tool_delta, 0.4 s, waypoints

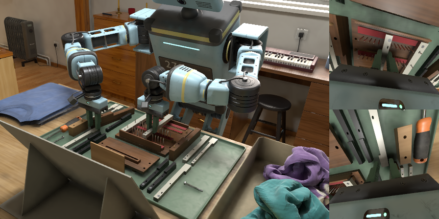R -246 607 1059, 0 100 1, -85 0 52, 28. L -16 585 1009, 0 100 0, -85 -1 52, 15. Base. Camera 649, 2 44 90, 100 -5 0

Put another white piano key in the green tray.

R494491447500500500500 L500447470500500500486 B500500500
